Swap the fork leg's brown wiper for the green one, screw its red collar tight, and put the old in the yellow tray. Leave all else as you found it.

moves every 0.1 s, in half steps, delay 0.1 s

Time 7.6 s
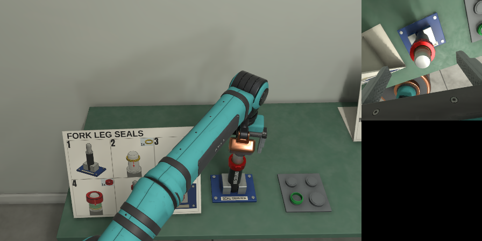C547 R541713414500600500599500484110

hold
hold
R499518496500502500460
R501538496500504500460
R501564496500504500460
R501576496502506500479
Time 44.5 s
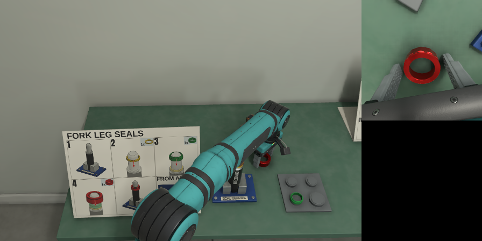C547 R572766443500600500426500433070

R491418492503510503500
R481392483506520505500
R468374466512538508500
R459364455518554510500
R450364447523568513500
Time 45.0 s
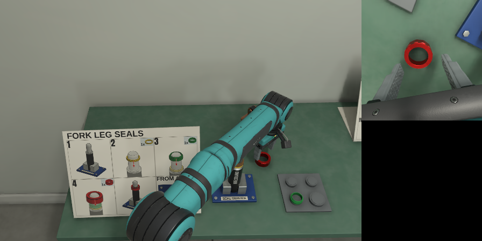C547 R569749440498600504418500442065

R445364441526574512500
R445366442527576509500
R446368442529578507500
R444374440530580504500
R442382437532582502500
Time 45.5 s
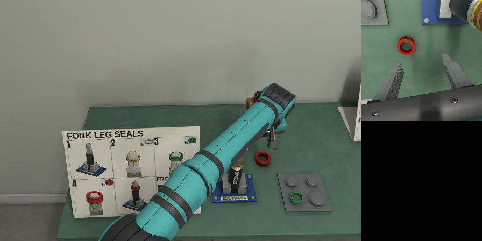C547 R559724430498597522401500488065

R440392436532582496500
R439406435530580493500
R442440442525570492500
R445478451521560492500
R451528461516548492500
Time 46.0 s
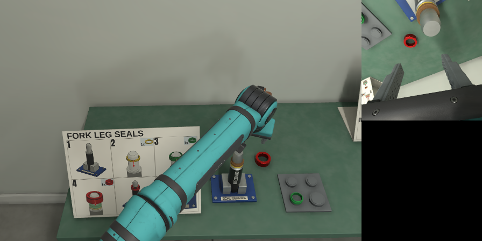C547 R548707418516591537408500539065

R456566468514540491500
R467590477509528495500
R479598485505516497500
R490586490
R495568493
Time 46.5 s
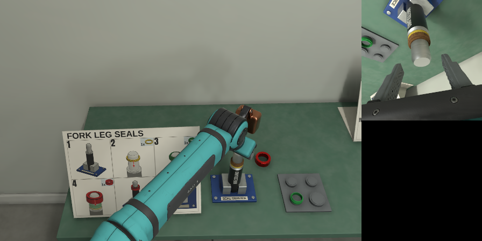C547 R542720414528588539419500559065

R496540495
hold
R498506497
hold
hold
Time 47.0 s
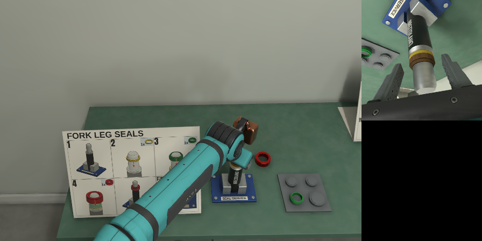C547 R541727413529588539419500559065

hold
R497498500
R496498501500500500460
R494498502500500500460
R496498501500500500460
R497498500500500500490
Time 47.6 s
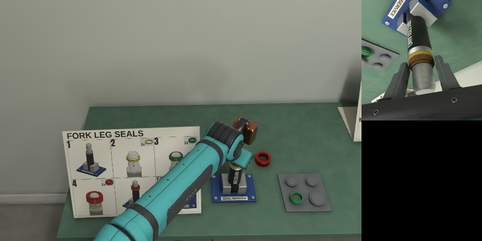C547 R541727414528588539419500559040

R497498500500500500490
R497498500500500500490
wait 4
R497484500
R497468500
R497452500
R497442500
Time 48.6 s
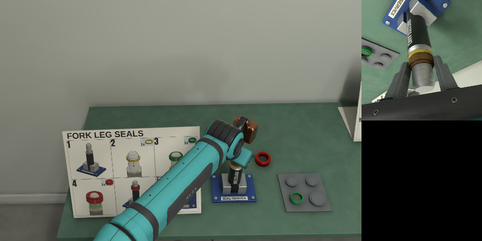C547 R541725414529588538420500559040

R499440498
R499438498
R499444498
R499450498
R499462498
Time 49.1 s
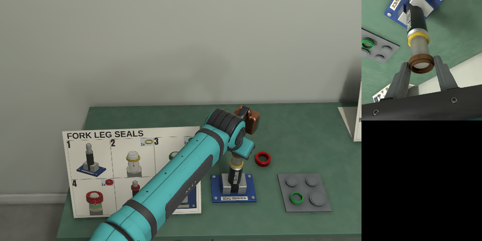C547 R541714414529588539419500559040

hold
hold
hold
hold
R491484504502500499500
R481470514502502499500
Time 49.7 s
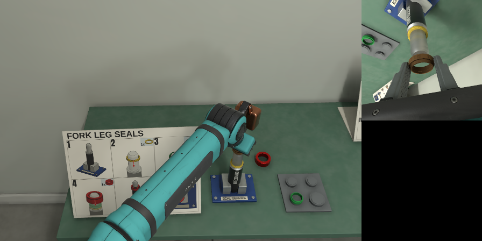C547 R541712414528588539419500559040

R459458535503506498500
R437456556503510498500
R416458575505512496500
R403460587505514496500
R395458593505516496500
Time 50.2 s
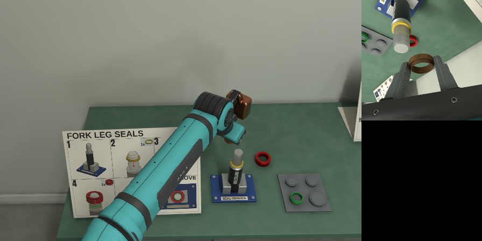C547 R532705423532587539422501563040

R390456596506516498500
R387456595506516498500
R386458595506516497500
R386460595504516496500
R385466594506518494500
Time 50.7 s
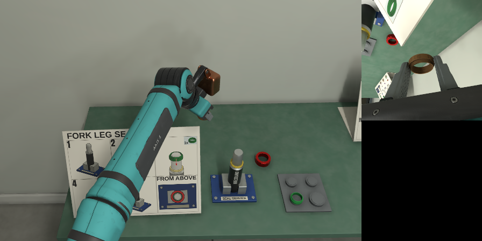C547 R511697441538585537430500571040

R383478590506518494500
R380488583505518494500
R375502574507520495500
R370516566507520495500
R368534554505520494500
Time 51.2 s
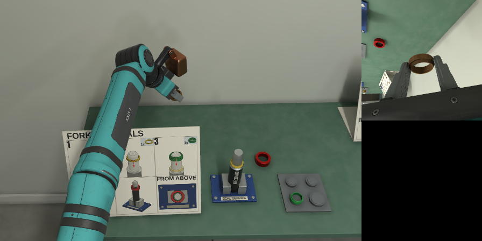C547 R488695458546582535439500580040

R367552541504520495500
R371568527503520495500
R374582513503520495500
R381590502503520495500
R386594493503520495500
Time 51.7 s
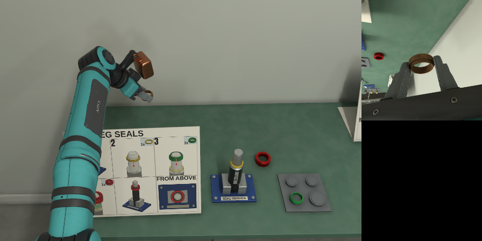C547 R464707465553579530451500587040

R389598489503520495500
R389600488502518496500
R390602485502518496500
R389602483502518496500
R390604482502518494500
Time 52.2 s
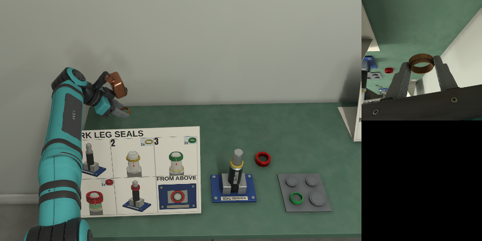C547 R443726464559577524462500593040

R390604485502518494500
R393600484502518494500
R397596486501516496500
R414580488501514496500
R432562491501512498500
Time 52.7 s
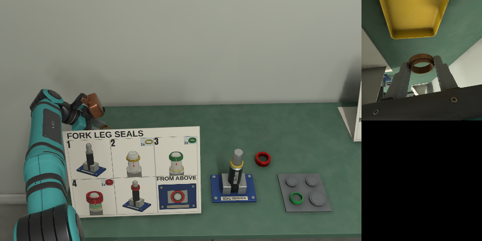C547 R423745461565574518473500596040

R458538493
hold
hold
hold
hold
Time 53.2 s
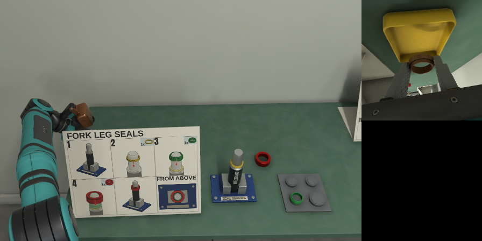C547 R416752461566574516477500597040

hold
hold
R500498500
R502498500
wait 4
R499514498
R498532500
